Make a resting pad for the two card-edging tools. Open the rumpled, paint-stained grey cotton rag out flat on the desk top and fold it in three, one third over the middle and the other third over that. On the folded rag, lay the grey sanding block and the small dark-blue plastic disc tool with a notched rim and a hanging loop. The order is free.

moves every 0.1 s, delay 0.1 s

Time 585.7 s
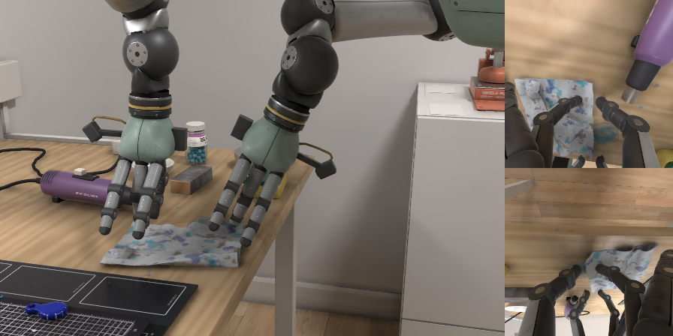C518 R494584457458591502488497401020t500480645i523602630m500518646r477603629e577516507 L461585460494600496518505598020t500519645i523397629m500482647r477398629e445475404

R501504500 L501502500
R500503500 L500502500
R500503500 L500502499
R501503499 L501502499
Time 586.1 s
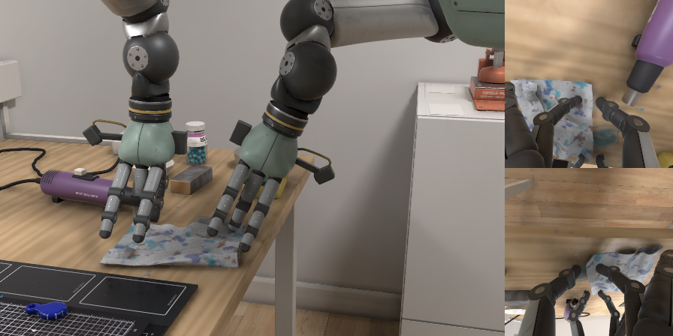C518 R494586457458591502488497401020t500480645i523602630m500518646r477603629e578517507 L461587460494600496518505598020t500519645i523397629m500482647r477398629e445475404

R502503499
hold
R501500500
hold
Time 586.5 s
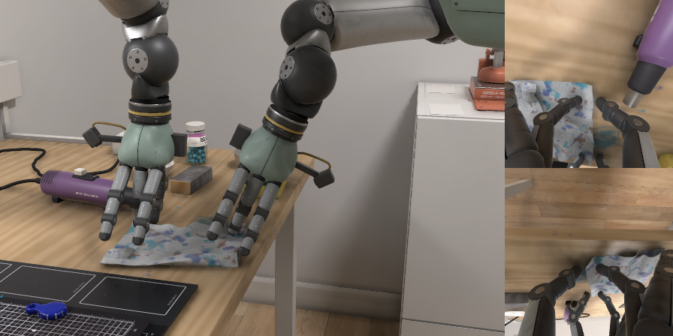C518 R494587457458591502488497401020t500481645i523602630m500518646r477603629e578517507 L461587460493600497518505598020t500519645i523397629m500482647r477398629e445475404

R501500500
Rt500502500m500499500
Rt500505500m500496500 Lt500501500
Rt500505500
Rt500505500m500496500
Rt500505500m500496500
Rt500505500m500496500 L501500500
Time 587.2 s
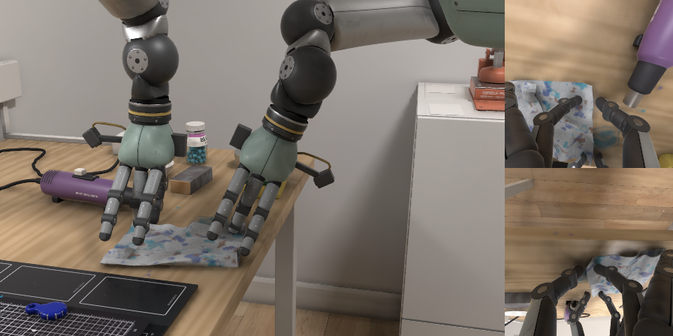C518 R494587457458591502488497401012t500485645i523602630m500514646r477603629e578517507 L461587460494600496518505598020t500519644i523397629m500482647r477398629e445475404

Rt500505500m500496500 Lt500502501
Rt500505500m500496500
Rt500506500m500496500
Rt500506500m500496500
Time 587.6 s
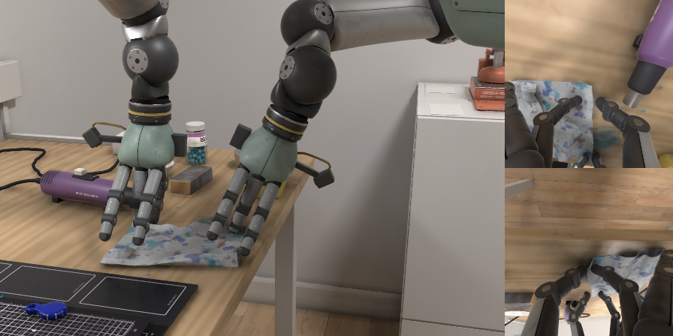C518 R494587457458591502488497401002t500490645i523602630m500509646r477603629e578517507 L461587460494600496518505598020t500519645i523397629m500482647r477398629e445475404

Rt500506500m500495500
Rt500507499
Rm500493499
Rt500508496i500500499m500490495r500499501
Rt500516492i500497502m500477488r500495504
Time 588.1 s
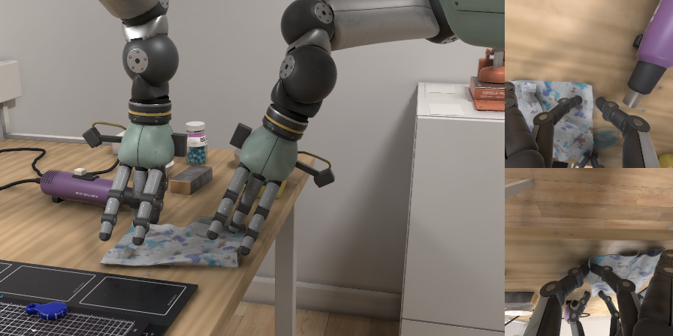C518 R494587457458591502488497401000t500492647i523602630m500509648r477603629e578517507 L461587460494600496518505598020t500519645i523397629m500482647r477398629e445475404

Rt500524486i500495504m500466479r500494505
Rt500525485i500494505m500464477r500494505
Ri500496503r500494505 Lt500503502
Rt500525486i500497502m500465478r500494505
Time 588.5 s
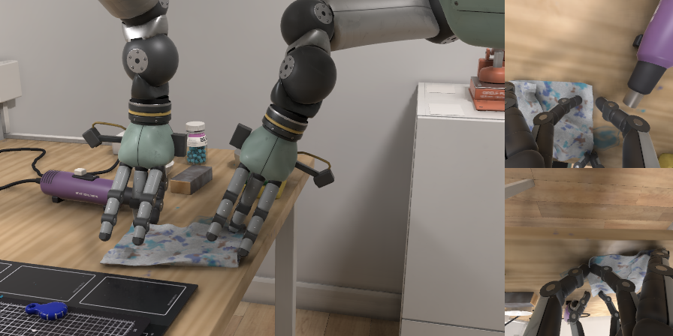C518 R494587457458591502488497401000t500493646i523593637m500508647r477597634e578517507 L461587460494600497518505598020t500519645i523397629m500482647r477398629e445475404

Ri500497502r500493505
Ri500496502r500493504 Lt500503501
Ri500496503r500493504
Ri500496503r500493504
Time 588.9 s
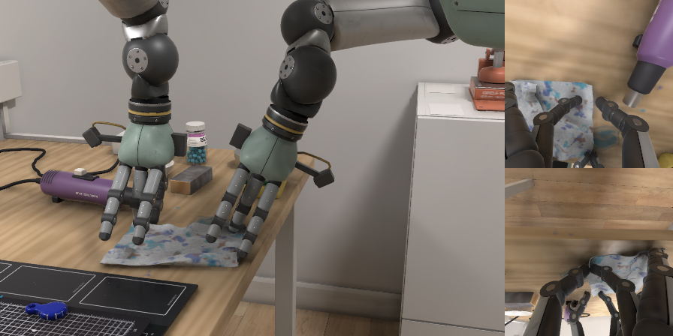C518 R494587457458591502488497401000t500493646i523588640m500508647r477588640e578517507 L461587460494600497518505598019t500519645i523397629m500482647r477398629e445475404

Ri500496502r500493504
Ri500501499r500494503 Lt500504501
Ri500502499r500496502
Ri500498501r500497501
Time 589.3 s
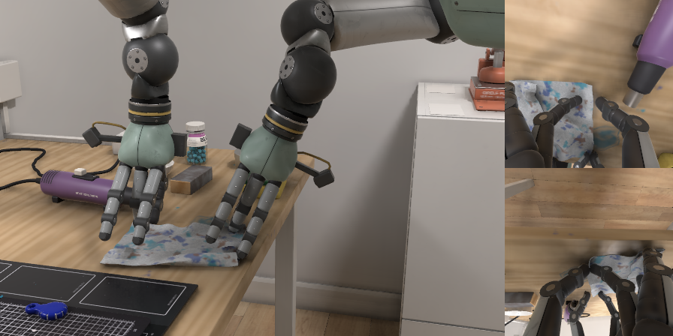C518 R494587457458591502488497401000t500493646i523585642m500508647r477581644e578517507 L461587460494600497518505598019t500519645i523397629m500482647r477398629e445475404

Ri500498501r500497501
Ri500499500
Ri500499500
Ri500497501
Ri500496502
Ri500495502
hold
Ri500496502 Lt500504500
hold
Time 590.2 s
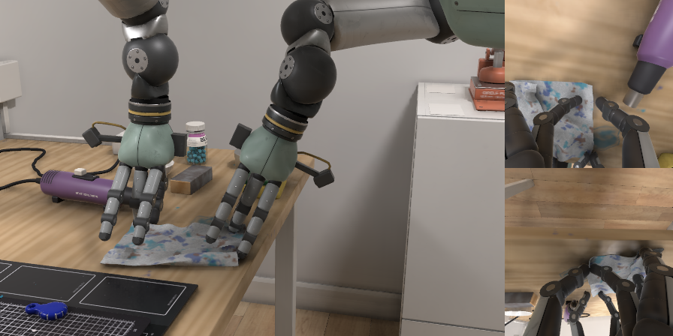C518 R494587457458591502488497401000t500493646i523580644m500508647r477577645e578517507 L461587460494600496518505598021t500520644i523397629m500482647r477398629e445475404

hold
R501499500 Lt500504501
R501498499 L501500500
R500496499
R500495499t500520490i500497501m500472485
R501495499t500514494m500481491r500499501
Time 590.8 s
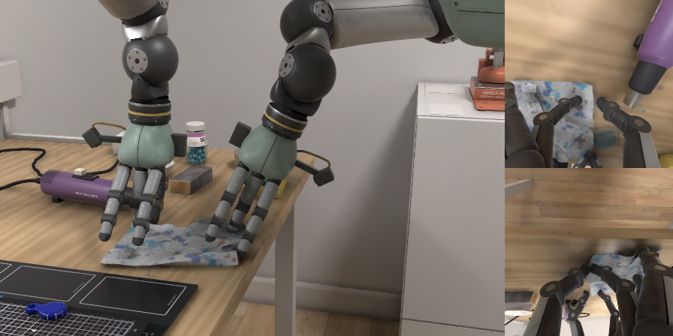C518 R494586457458591502488497401000t500493646i523578645m500508647r477577645e578517507 L461587460494600496518505598021t500520644i523397629m500482647r477398629e445475404

R501495498r500499500 Lt500503502
R501494498
R501494498i500501500r500501500 Lt500502502
R501494498
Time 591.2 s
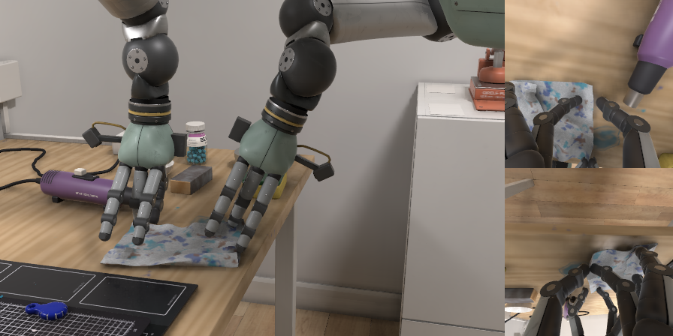C518 R494584456458591502488497401000t500493646i523577646m500509648r477577645e577516507 L461587460494600497518505598020t500520645i523397629m500482647r477398629e445475404

R500494498
R500494499 Lt500503501
R501494499
R501494498
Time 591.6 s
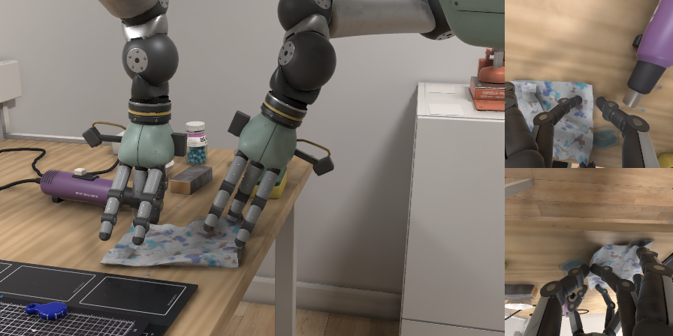C518 R494582455458591502488497401000t500493646i523577646m500509648r477578645e576515506 L461587460494600497518504598020t500520645i523397629m500482647r477398629e445475404

R501495498
R501496499
R501496500 Lt500503500
hold
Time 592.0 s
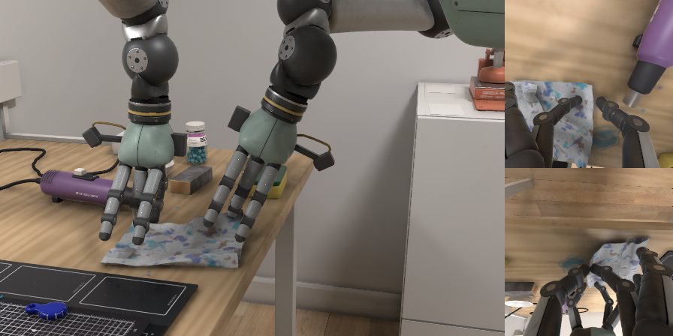C518 R493580455458591502488497401000t500493646i523577646m500509648r477578646e575514506 L461587460494600497518504598020t500520645i523397629m500482647r477398629e445475404

hold
hold
L502498500497500501500
L502496500495500502500t500502501
R501499500 L502494501494500502500
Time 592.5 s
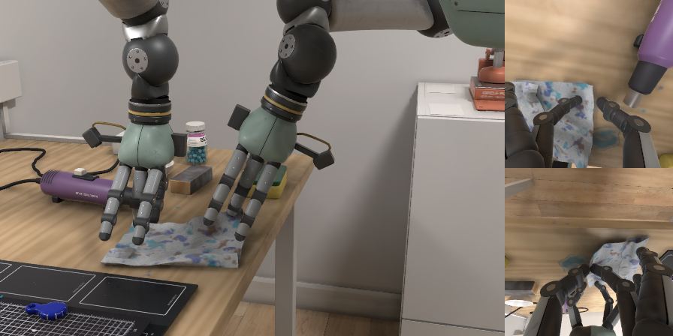C518 R493580455458591502488497401000t500493646i523577646m500509648r477578646e575514506 L461587460493600494518507598022t500522645i523397629m500482647r477398629e446475407

L502493500495500502500t500499500
R501499499 L502495500497500501500t500498500
hold
hold
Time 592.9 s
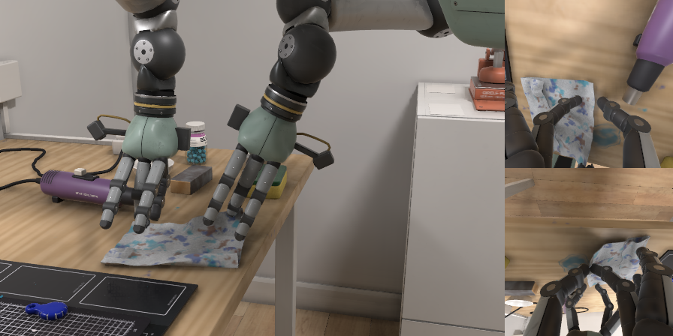C518 R493580455458591502488497401000t500493646i523577646m500509648r477578646e575514506 L461585460491599488518513597021t500521645i523397629m500482647r477398629e446474411

hold
R501498499500499500500 L502498499499500501500t500501500m500498500
R500497499 L503497499498500501500t500504500m500495500
R500496499 L503498499498500500500t500508500m500492500
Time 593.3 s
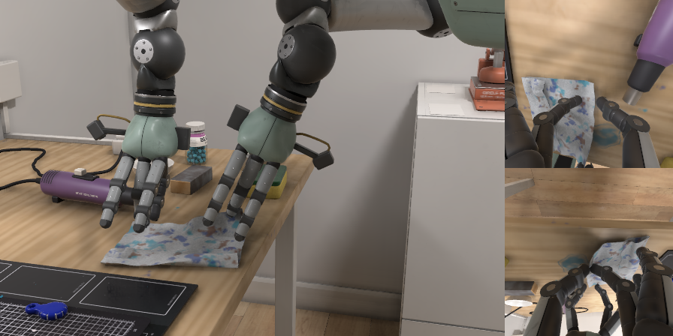C518 R493579455459591502489497401000t500493646i523577646m500509648r477578646e575514506 L462585459491599487518515597022t500521645i523397629m500481647r477398629e446474412

R500496498 L503499499498500500500t500510500m500490500
R500496498 L503499499497499500500
R499496498 L503498499496499500500
R499495498e496494500 L504498500496499500500
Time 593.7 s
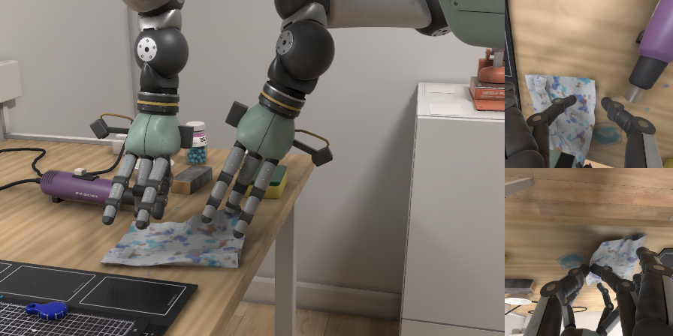C518 R493578454458591502489497401000t500493646i523577646m500509648r477578646e574513505 L462585459491598483517518597041t500530645i523397629m500471647r477398629e447474415

R500495497e495491501 L504498500496499501500
R500495496e494490501 L504498499496500501500
R500496496e494490500 L505498498496499500500
R499496496501500501500 L504498499496499500500
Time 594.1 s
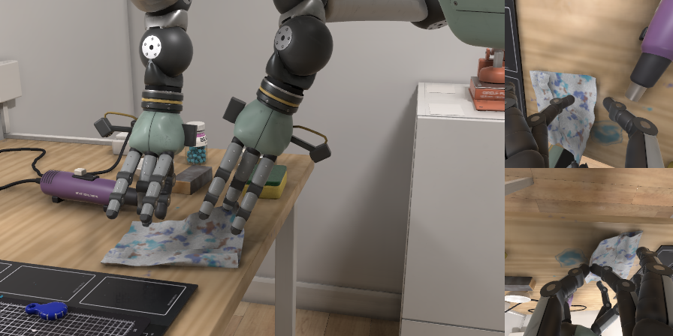C518 R492576453458591502489497401000t500493646i523577646m500509648r477578646e572509506 L464584459491597477516524596043t500531645i523397629m500470647r477398629e448474420

R499496497501500502500 L504498500496499501500e505496515
R500496496501500502500 L504499499496499501500e505494516
R500496497502500501500 L504498500497500500500e504494514
R500497496502500501500e496498497 L504498499497500500500
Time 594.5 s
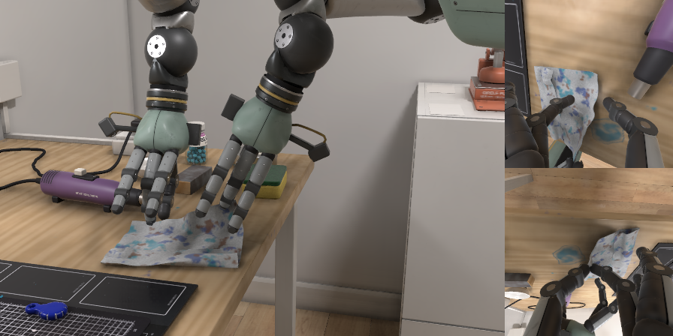C518 R491575452456590503489498401000t500493646i523577646m500509648r477578646e571508505 L465584459490595471514530594043t500531645i523397629m500470647r477398629e450472425

R499498496 L503499499497499500500e504499510
R500499497501500501500 L503500499e504498510
R500496498e499499499 L502497501498500501500e504495509
Le503499507
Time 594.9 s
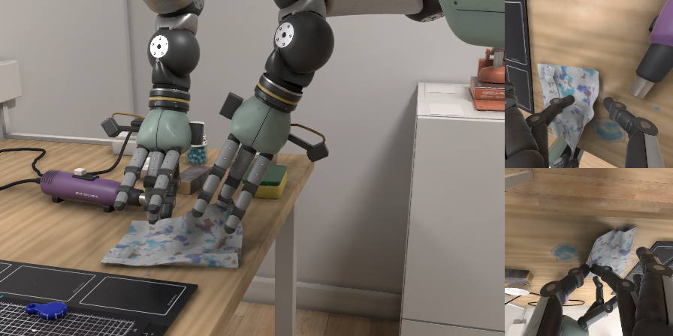C518 R490574450455589505489500401000t500493646i523577646m500509648r477578646e570507504 L466583459491594468514533593043t500531645i523397629m500470647r477398629e451471429

hold
hold
R501500499
hold
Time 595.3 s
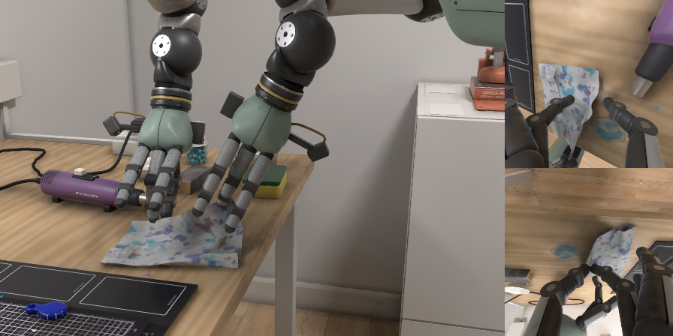C518 R490574450455589505489500401000t500493646i523577646m500509648r477578646e569508504 L466583458490594467514534593043t500531645i523397629m500470647r477398629e452471429

hold
L503500500t500495500m500504500
L505500501501499499500t500492500m500507500
L506500501t500494500m500510500
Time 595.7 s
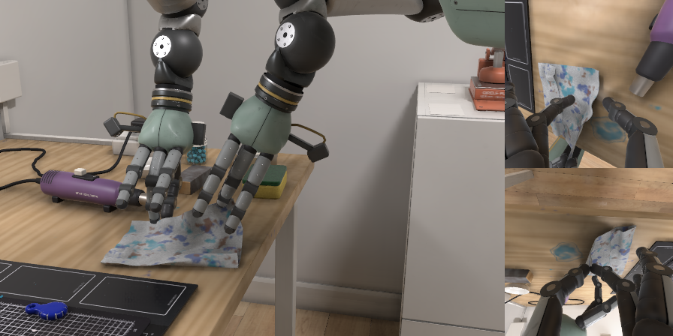C518 R490574450455589505489500401000t500493646i523577646m500509648r477578646e569508503 L467584459491594467514534593037t500528645i523397629m500474647r477398629e452471429

L505500500501500500500t500494500m500505500
L506501500501500500500t500494500m500505500
R501499499 L506500500t500493498i500501501m500508497r500501501
L505500499501500500500t500498500i500500501m500502500r500499500
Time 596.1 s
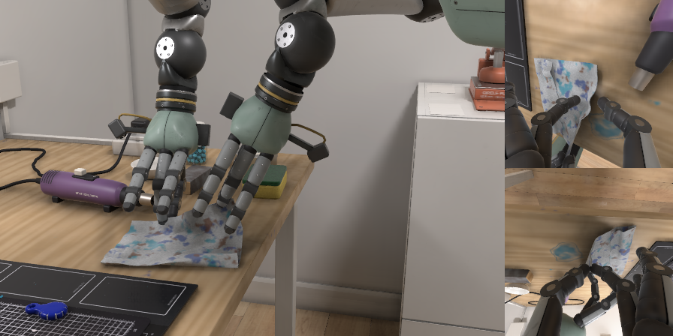C518 R490574450455589505489500401000t500493646i523577646m500509648r477578646e569508503 L469584459492594468513533594022t500521645i523397629m500482646r477398629e452472429

L505501499502500499500t500496499m500505499r500500501
L504501498t500492497i500504504m500511496r500505504
R501499499 L503501497t500500501i500501500m500499501r500501500
R501499499 L503500496t500502501i500499499m500495502r500498498
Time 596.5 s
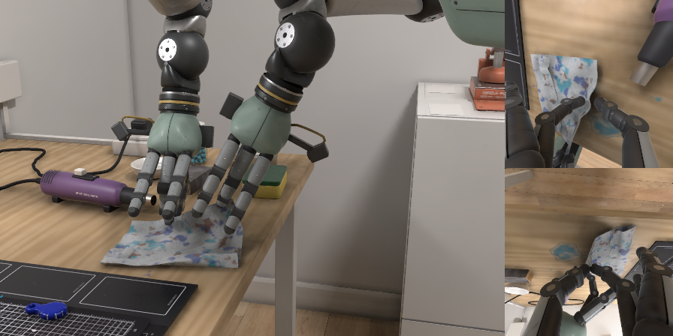C518 R490574450455589505489500401000t500493646i523577646m500509648r477578646e569508503 L470585458493595470514531594009t500516644i523400631m500489644r477401633e451472428

L502500496i500497497r500498498
R501499499 L501500496r500498498
L501500495r500497498
R501499499 L500499495t500501500r500494495
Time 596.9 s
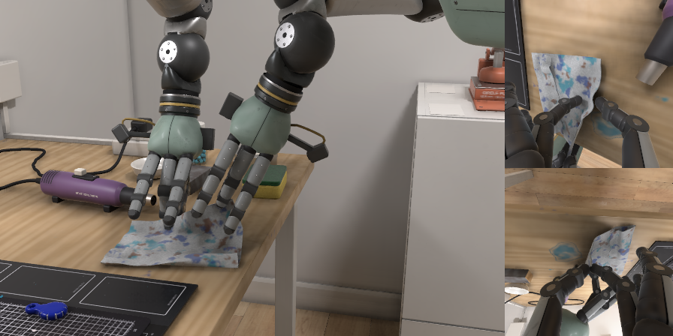C518 R490574450455589505489500401000t500493646i523577646m500509648r477578646e569508503 L470586457493595470514531594019t500519645i523398629m500482647r477403634e450473427

R501499498 L499499496r500496497
L499499497r500497497
R501498498500499501500 L498499497
L497499498
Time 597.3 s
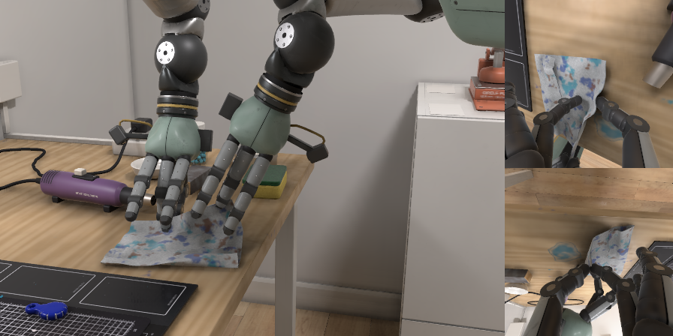C518 R490574449455589505489500401000t500493646i523577646m500509648r477578646e569508503 L469586455493595470514531594020t500519645i523397629m500482647r477398630e450472425

R501499499 L496499498
R501500498 L496499498
R502499498500500501500 L496499498
R501499498 L497499498
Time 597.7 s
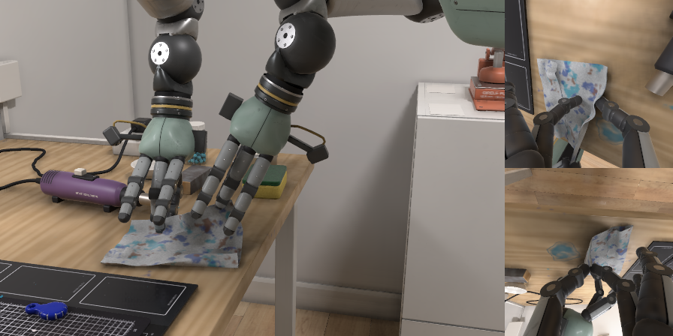C518 R490574449454589505490500401000t500493646i523577646m500509648r477578646e569508503 L467586454493595470514531594020t500520645i523397629m500482647r477397629e449472424

R501499498 L497499499
L498499500
R501499499 L498499499
R501499499 L498499499
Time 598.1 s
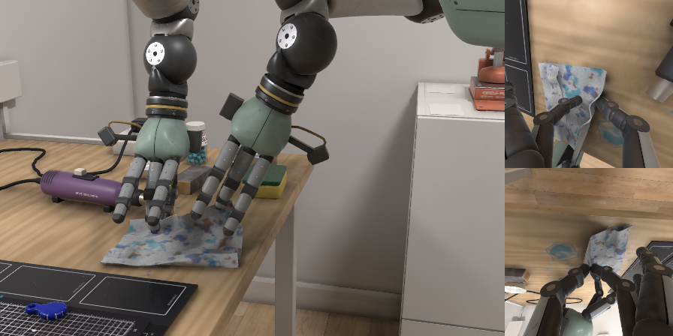C518 R490574448454589505490500401000t500493646i523577646m500509648r477578646e569508503 L465586454493595470514531594020t500520645i523397629m500482647r477397629e449472423

R501499498500499501500 L497499500
L498499500
R501499499 L499499500
L499499500
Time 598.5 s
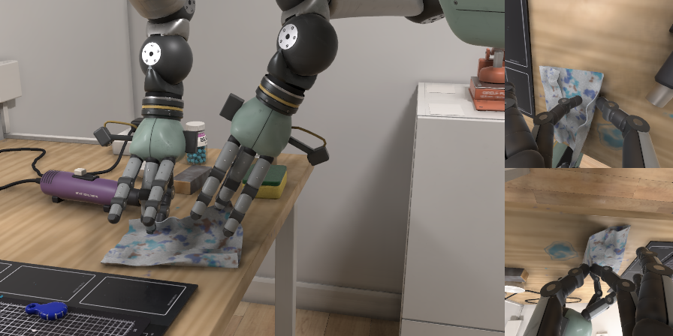C518 R490574448453588504491500400000t500493646i523577646m500509648r477578646e569508503 L464586454493595470514531594020t500520645i523397629m500482647r477397629e449472423

L499499500
R501499499
hold
hold
hold
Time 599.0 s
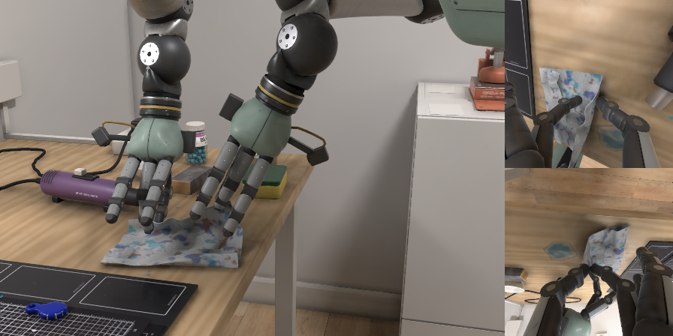C518 R490574447453588504491500400000t500493646i523577646m500509648r477578646e569508503 L463586454493595470514531594020t500520645i523397629m500482647r477397629e449472423

L501499500503500500500
L500499500505501499500
L499499499506501498500
L499500499507501498500
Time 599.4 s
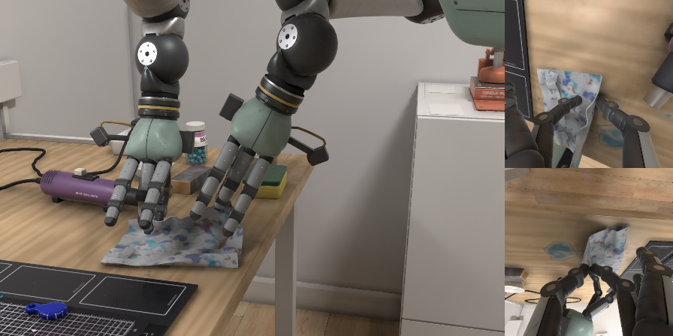C518 R490574447453588504491500400000t500493646i523577646m500509648r477578646e569508503 L463586454494597476515525596020t500520645i523397629m500482647r477397629e448472418

L499500499507501498500
L499500499508501498500
R502499500 L499500500508501498500e495505474
L499499499507501498500e496507475
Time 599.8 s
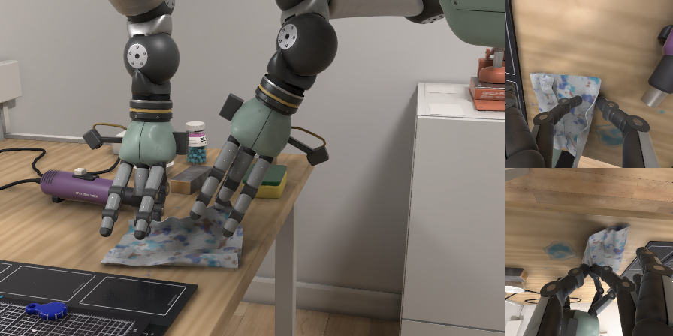C518 R490574447453588504491500400000t500493646i523577646m500509648r477578646e569509503 L462586455497599487517513598020t500520645i523397629m500482647r477397629e446473407

L499499499506501499500
L499499500505501499500
hold
L501499499501500500500
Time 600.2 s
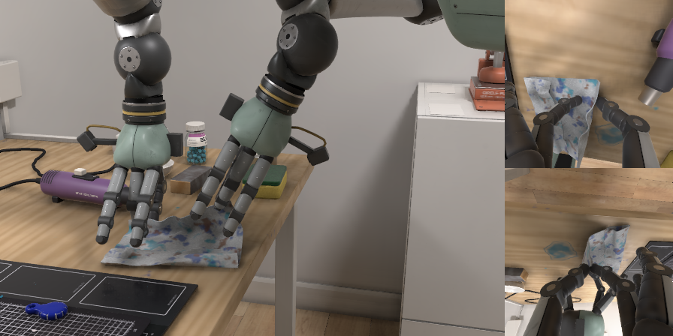C518 R490574447453588504491500400000t500493646i523577646m500509648r477578646e569509503 L461586455498600494518507598020t500520645i523397629m500482647r477397629e445474401

hold
hold
Lt500498500m500502500
Lt500495500m500505500
Lm500505500
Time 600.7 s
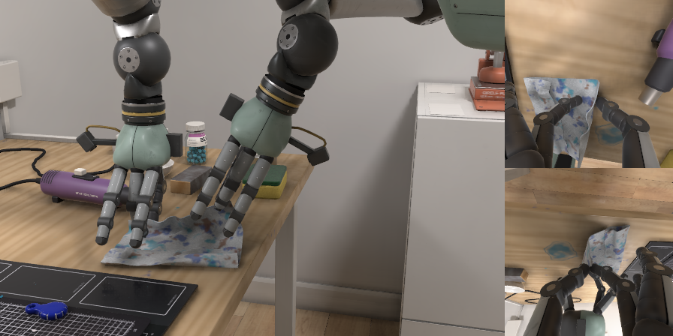C518 R490574447453588504491500400000t500493646i523577646m500509648r477578646e569509503 L461586455498600494518506598016t500518645i523397629m500484647r477397629e445474400

Lt500495500m500505500
Lt500495500m500505500
Lt500495500m500505500
Lt500495500m500505500
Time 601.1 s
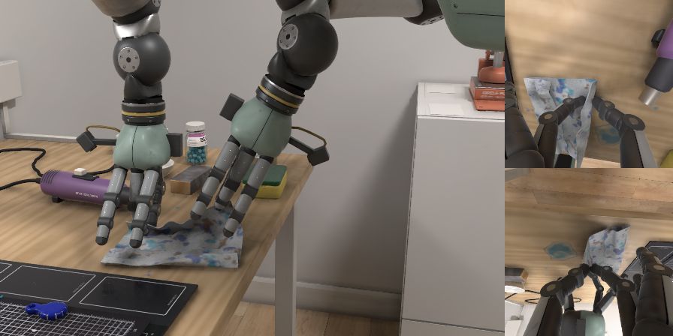C518 R490574447453588504491500400000t500493646i523577646m500509648r477578646e569509503 L461586455498600494518506598005t500512645i523397629m500490647r477397629e445474400

Lt500495500m500505500
Lt500495500m500506500
Lt500494500m500506500
Lt500493499m500508499
Lt500492497i500501501m500512495r500501501
Lt500483492i500504504m500525487r500505504
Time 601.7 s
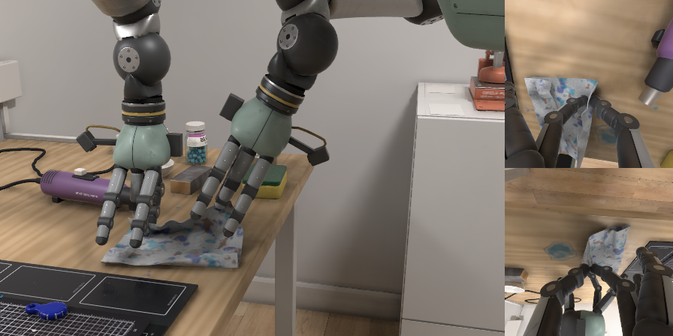C518 R490574447453588504491500400000t500493646i523577646m500509648r477578646e569509503 L461586455498600494518506598000t500509647i523397629m500492649r477397629e445474400

Lt500475486i500506505m500536477r500506505
Lt500474485i500506505m500538475r500506505
Li500506505r500506505
Li500506505r500506505
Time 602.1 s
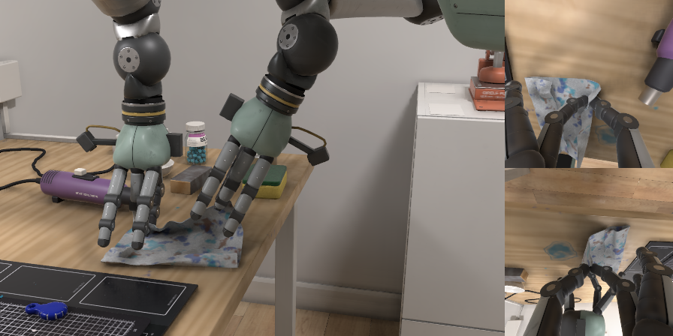C518 R490574447453588504491500400000t500493646i523577646m500509648r477578646e569509503 L461586455498600494518506598000t500509647i523403634m500493649r477403634e445474400

Li500507505r500507505
Lr500507504
Li500503502r500506504
Li500504502r500507504
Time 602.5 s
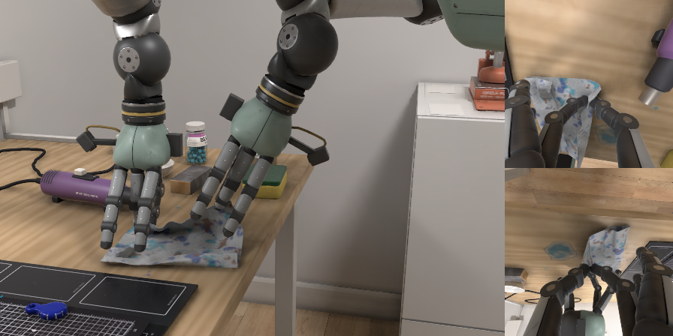C518 R490574447453588504491500400000t500493646i523577646m500509648r477578646e569509503 L461586455498600494518506598000t500509647i523411640m500493649r477412640e445474400

Li500504503r500506503
Li500504502r500504502
Lr500503501
Li500498499r500504501
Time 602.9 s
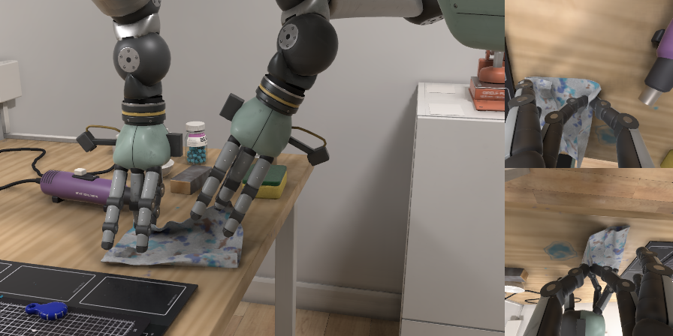C518 R490574447453588504491500400000t500493646i523577646m500509648r477578646e569509503 L461586455498600494518506598000t500509647i523417644m500493649r477418643e445474400

hold
Lr500502501
hold
hold
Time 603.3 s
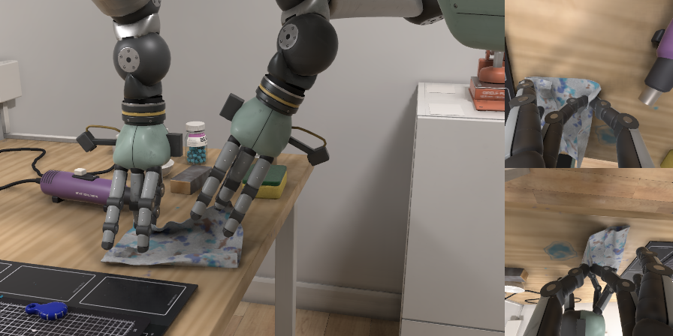C518 R490574447453588504491500400000t500493646i523577646m500509648r477578646e569509503 L461586455498600494518506598000t500509647i523413641m500493649r477422645e445474400

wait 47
L501498499
R501499499501500501500 L501496499
L500495499
R502500498 L500495499
L500495498
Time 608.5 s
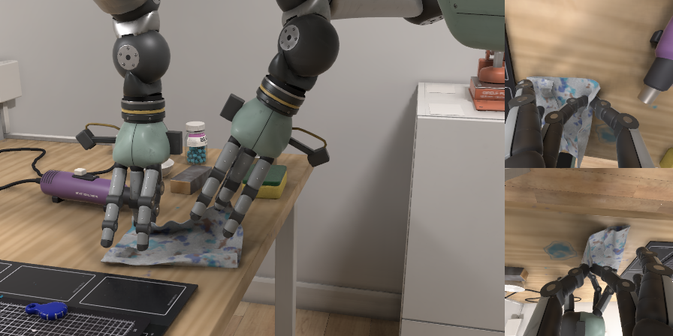C518 R490574447453588505490500400000t500493646i523577646m500509648r477578646e569509503 L461585454498600494518506598000t500509647i523413641m500493649r477422645e445473399

L500495498501499499500
R502499499500500501500 L501495498
L501494498
R502499498 L501493499
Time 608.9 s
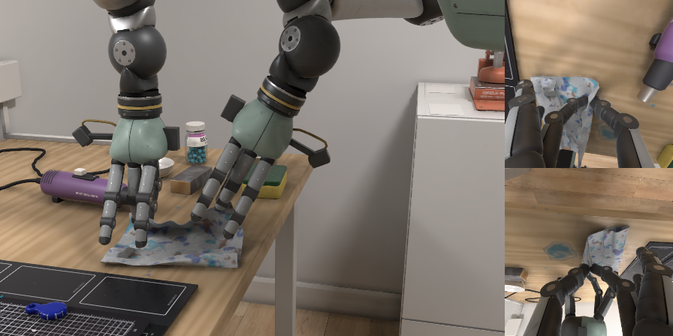C518 R490574447452588505491500400000t500493646i523577646m500509648r477578646e569509503 L461584453499600495518505598000t500509647i523413641m500493649r477422645e445473397

L500494498
R502500498500499501500 L500494497
R502500498 L500494497501499500500
R502499498 L500494497
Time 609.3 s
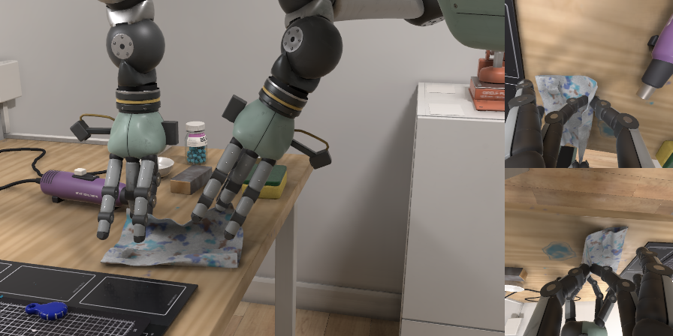C518 R490575446451587504491500400000t500493646i523577646m500509648r477578646e569510503 L460581453499600495518505598000t500509647i523413641m500493649r477422645e445472395

R501499497500500501500 L500494497
R501499497 L501494496501500499500
R502499498500499501500 L501494495
R502499497500499502500 L500494494501499499500
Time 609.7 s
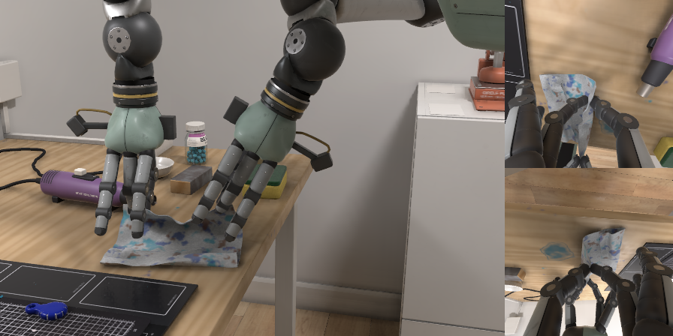C518 R490575445451587504492500400000t500493646i523577646m500509648r477578646e569510503 L460579451500600497517503599000t500509647i523413641m500493649r477422645e445472391

R503499497 L500494494501499499500
R503499497500499501500 L501495494501499499500
R502499497500499502500 L501496493
R502500496 L500496493501499499500
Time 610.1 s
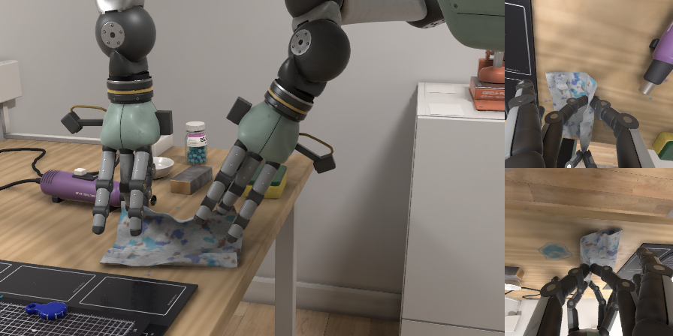C518 R491575444449586503493500400000t500493646i523577646m500509648r477578646e570511503 L460577449502600498515502599000t500509647i523413641m500493649r477422645e446472386

R502500495500500501500 L500497493
R502500494501499502500 L501498492501499499500
R502500494 L501498491501499499500
R502500494500499502500 L501498491501499499500
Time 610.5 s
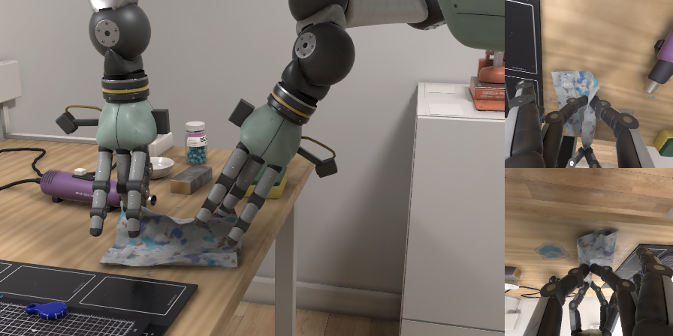C518 R491575442446584504494500400000t500493646i523577646m500509648r477578646e570511503 L460576446503600500514500599000t500509647i523413641m500493649r477422645e446472380

R502501493 L501499491502499499500
R502502493500499502500 L501500491
R501502493 L500501491501499499500
R502502493500499502500 L501501492501499499500
